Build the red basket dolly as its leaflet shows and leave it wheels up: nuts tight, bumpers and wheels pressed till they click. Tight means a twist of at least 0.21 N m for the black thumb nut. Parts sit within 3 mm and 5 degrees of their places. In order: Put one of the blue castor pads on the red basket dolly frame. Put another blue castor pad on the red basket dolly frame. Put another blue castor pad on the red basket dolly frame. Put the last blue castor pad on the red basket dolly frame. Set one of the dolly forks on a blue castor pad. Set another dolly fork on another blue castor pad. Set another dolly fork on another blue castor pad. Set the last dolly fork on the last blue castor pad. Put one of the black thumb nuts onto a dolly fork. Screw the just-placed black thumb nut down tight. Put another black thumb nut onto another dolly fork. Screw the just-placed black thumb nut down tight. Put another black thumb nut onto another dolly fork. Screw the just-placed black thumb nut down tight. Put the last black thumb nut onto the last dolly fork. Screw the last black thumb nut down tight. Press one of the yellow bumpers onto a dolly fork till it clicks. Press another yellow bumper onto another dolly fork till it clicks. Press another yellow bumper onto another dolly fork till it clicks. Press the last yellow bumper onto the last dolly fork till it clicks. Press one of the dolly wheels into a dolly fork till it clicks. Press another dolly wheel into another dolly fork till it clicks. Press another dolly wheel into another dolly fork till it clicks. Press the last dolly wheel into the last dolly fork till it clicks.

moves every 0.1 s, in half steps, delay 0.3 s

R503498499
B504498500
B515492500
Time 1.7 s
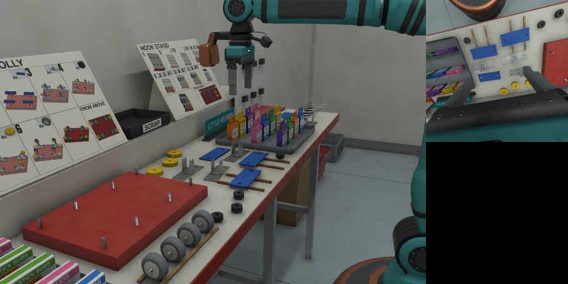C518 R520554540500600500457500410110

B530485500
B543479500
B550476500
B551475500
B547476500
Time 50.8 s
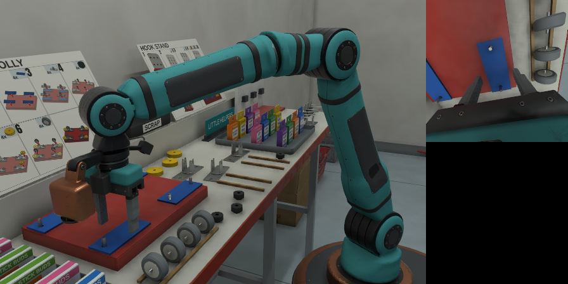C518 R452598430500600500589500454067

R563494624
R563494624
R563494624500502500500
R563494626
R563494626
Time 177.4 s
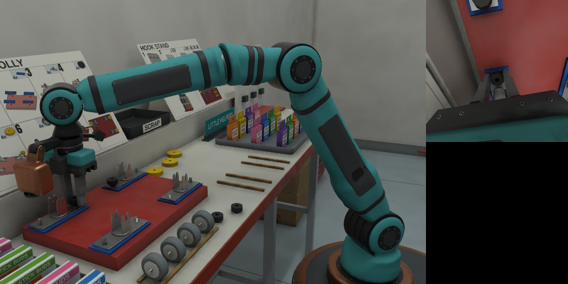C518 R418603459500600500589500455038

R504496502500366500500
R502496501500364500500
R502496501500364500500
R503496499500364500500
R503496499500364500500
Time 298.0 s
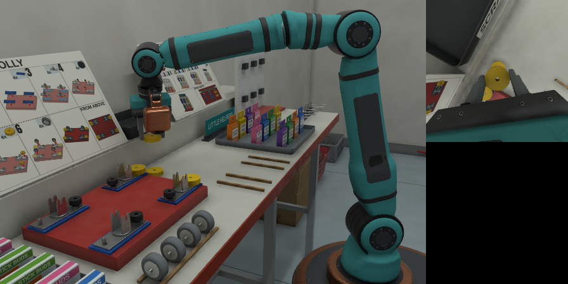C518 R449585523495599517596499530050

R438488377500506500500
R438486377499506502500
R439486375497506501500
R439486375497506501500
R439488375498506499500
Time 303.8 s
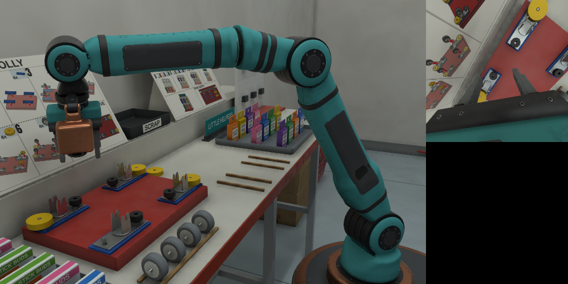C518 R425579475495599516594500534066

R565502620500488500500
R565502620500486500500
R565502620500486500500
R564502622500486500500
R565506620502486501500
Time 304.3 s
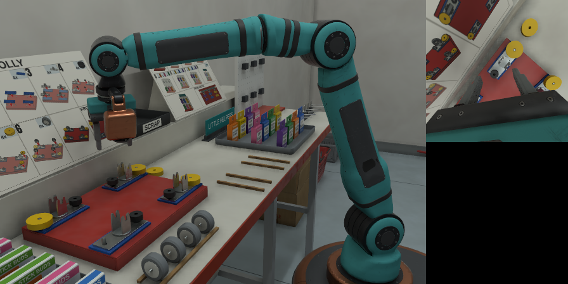C518 R439581501493599515590500544066

R564516618503486499500
R557534608503484499500
R541568577500486500500
R523594543500486500500
R511596516500488500500
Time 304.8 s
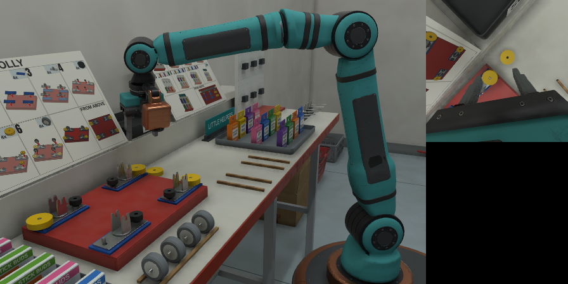C518 R451584524491599514585500552066

R505576504
R504542502502496501500
hold
R502502501
hold
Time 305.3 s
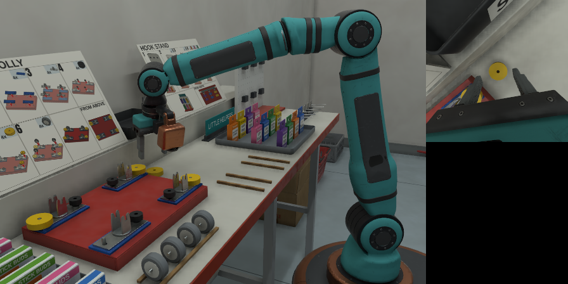C518 R453601530490599513581500559066

hold
R502512501
R502528501
R502544501498500499500
R502548501
R502540501
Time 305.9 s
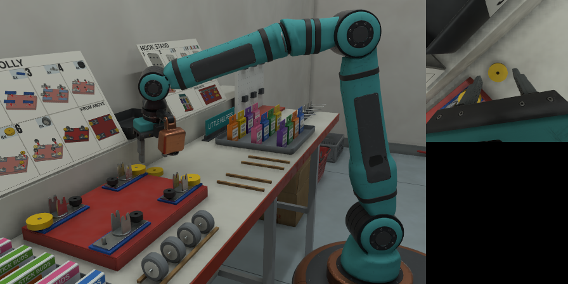C518 R453603530490599514581500559066

R504530502
hold
hold
R502498501
R502498501499500502471
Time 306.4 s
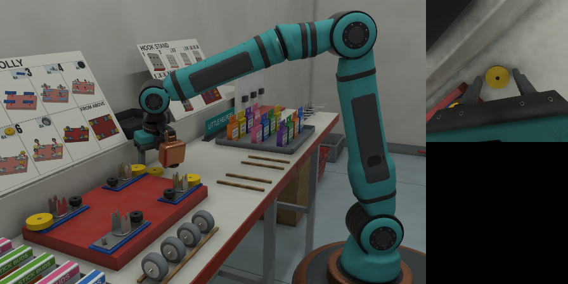C518 R453613530491599513581500559066

hold
hold
hold
hold
hold
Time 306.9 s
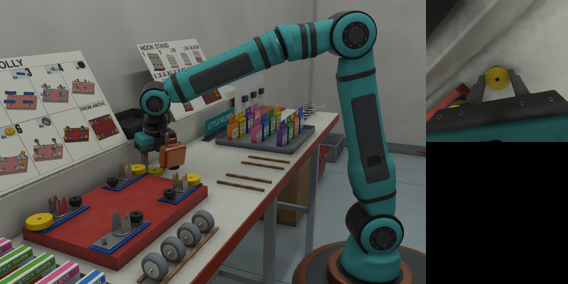C518 R453613530490599513581501559050

R502478501
R502456501500502500500
R502428501500504500500
R504414502500508500500
R504420502500508500500
R504436502
R502464501
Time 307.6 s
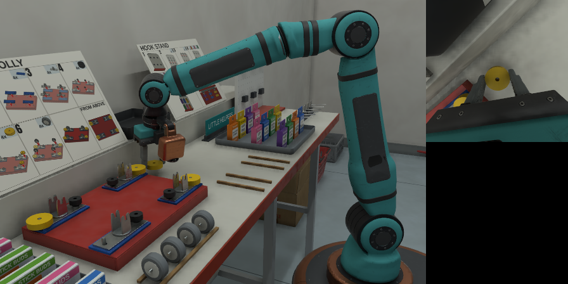C518 R453603530490599513582501557050

hold
hold
hold
R502474490500504500500
R501452474500508500500
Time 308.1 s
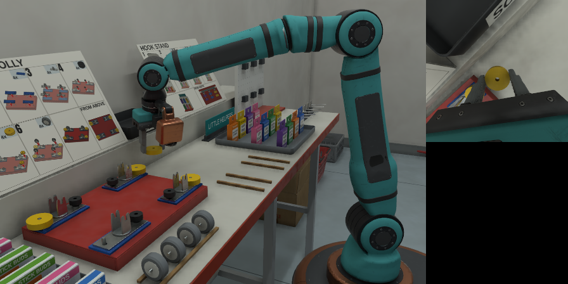C518 R453596530491599513583500555050

R498442436500512500500
R494454399500512500500
R493470372500514500500
R492480363498514499500
R493482362498514499500
R493484362497512501500
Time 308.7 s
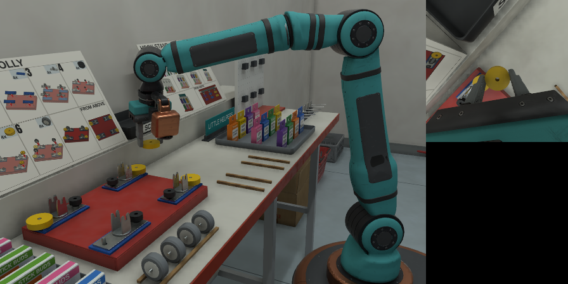C518 R452587518492599514587500550050

R493484362497512501500
R491486361497512501500
R491484361498514499500
R492486359500514500500
R494484360500514500500
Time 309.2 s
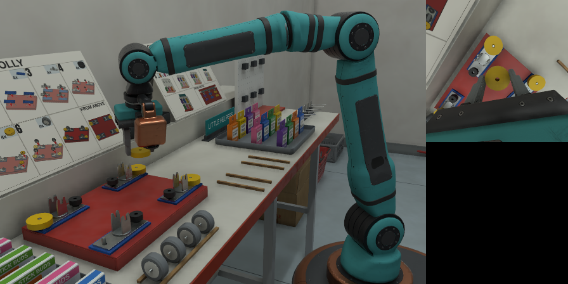C518 R450584485493599515592500540050

R494486360500514500500
R493484362498512499500
R491486361497512501500
R490484363499512502500
R492486363499514502500
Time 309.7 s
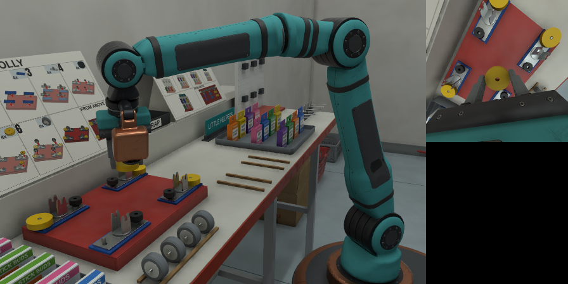C518 R448581454495599516596500530050

R492496363500514500500
R494514370500516500500
R496554404500516500500
R500590445500514500500
R502596481498512499500
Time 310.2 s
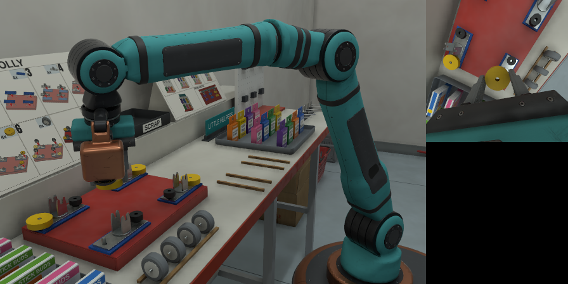C518 R446579427496599516598500521050

R503578497497508501500
R504544502
hold
R502500501500500500500
hold
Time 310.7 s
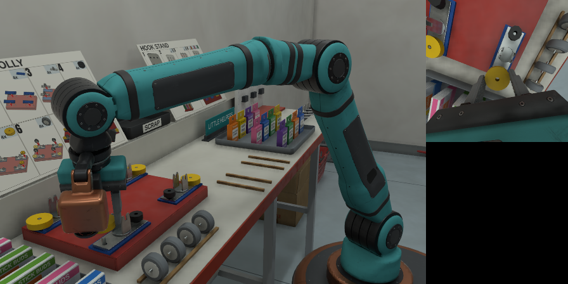C518 R445597417498599516599500511050

hold
R502498501
R504500502
R502510501
R502518501
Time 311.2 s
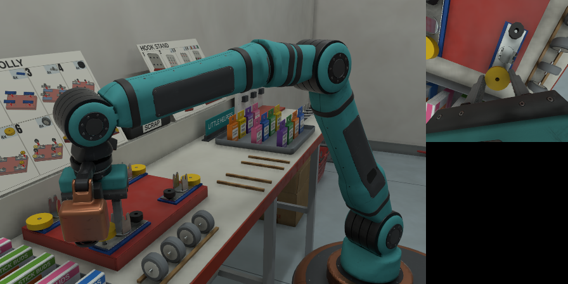C518 R445598417498599516599500511050

R502524501
R504524502
R504522502
R502518501
R502512501
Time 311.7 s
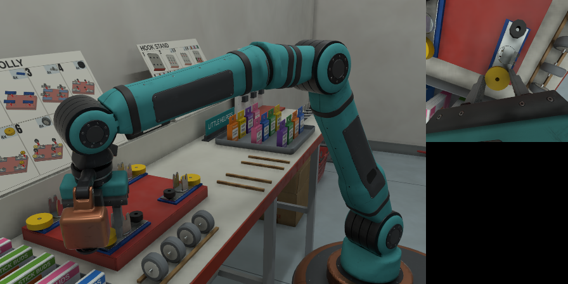C518 R445603417498599517599500511050

hold
hold
R502502501
R502494501
R502492501
hold
hold
R502492501500500500514
R502492501500500500512
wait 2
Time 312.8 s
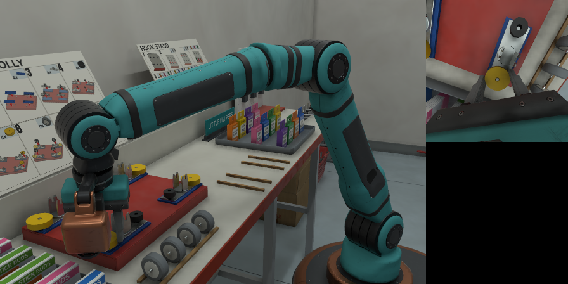C518 R445603417498599516599500511061

R503492499
R504472500500504500500
R506448501497508501500
R520424500495520502500
R538414499489532504500
R567426497488540503500
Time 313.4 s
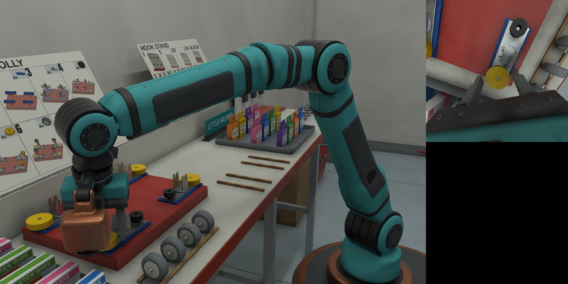C518 R445600417498599516599500510062

R589446496488542503500
R611474496488540503500
R620498496488540501500
R615528498488540501500
R599550498489540500500
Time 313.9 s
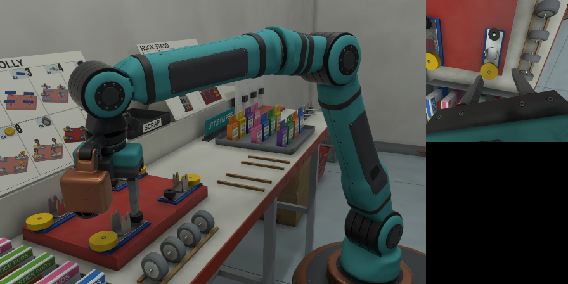C518 R457586416499600509599502485062

R566558499489532500500
R538552499492524499500
R515534500
R506514501498506499500
hold
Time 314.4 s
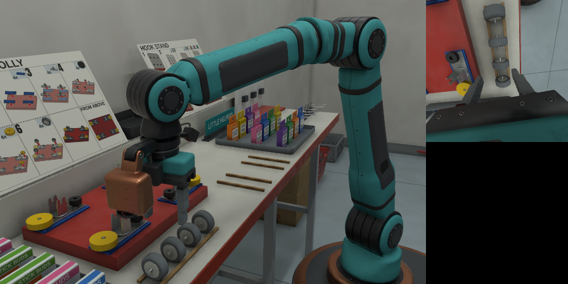C518 R477594416500600501591501458062

hold
R502496501
R502500501
R502514501499502502500
R503532499
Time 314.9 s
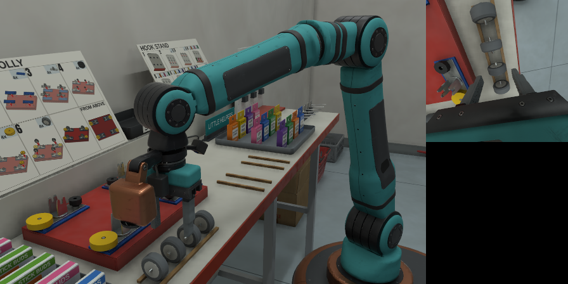C518 R478597416501600500589500454062

R503546499
R504552500
R502544501
R504530502
R502516501
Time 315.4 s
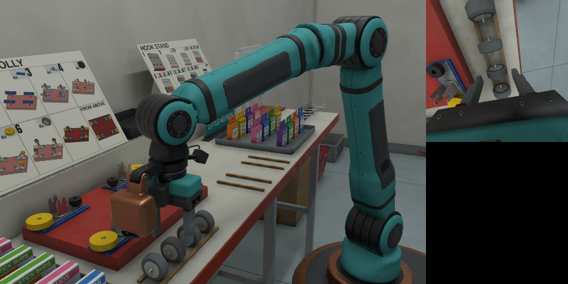C518 R478606416500600500589500454062

hold
hold
R502498501500500500474
hold
hold
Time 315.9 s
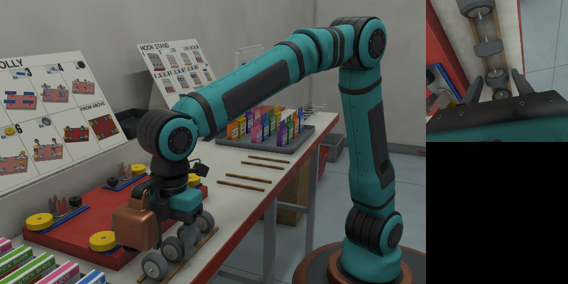C518 R478609416500600500589500454062

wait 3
R502478501499502502500
R504460502499506502500
R502438505499516502500
R502428510500526500500
R502426516500532500500
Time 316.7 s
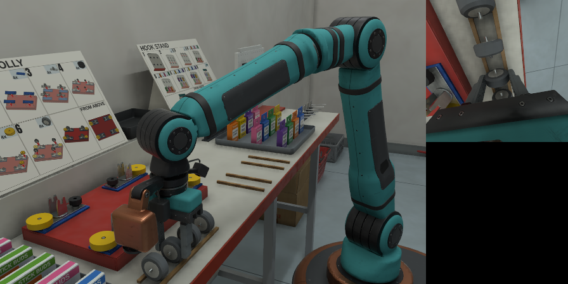C518 R478607416500600500588500452048

R502432521500532500500
R503448523500528500500
R503464519500520500500
R503478512
R502488505500504500500
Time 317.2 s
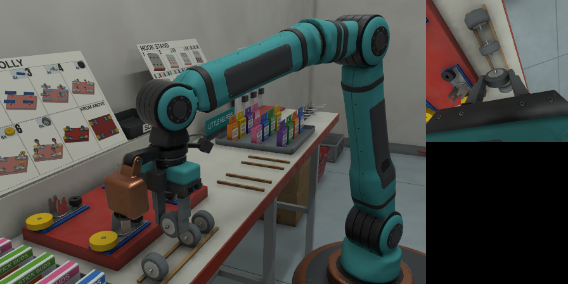C518 R478594418499600500577500437048

hold
hold
hold
R503484512500510500500
R502470525500520500500
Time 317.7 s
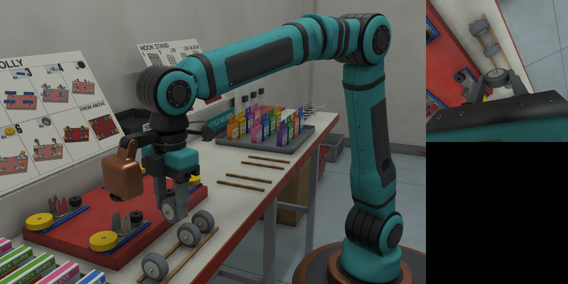C518 R478591420500600500573500431048

R502456545500532500500
R501448562500540500500
R501448577502544501500
R502450586502546501500
R502456595502546501500
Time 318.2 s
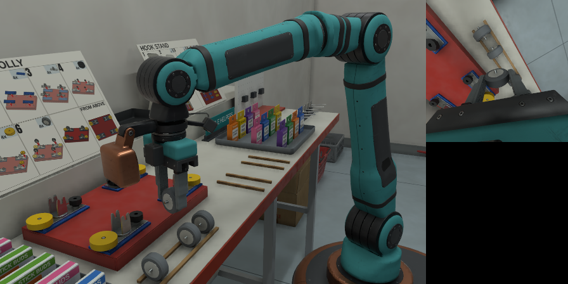C518 R478584428500600499558500418048

R500462598500548500500
R500466605500548500500
R502470606502548501500
R501476603502546501500
R501484597502546501500
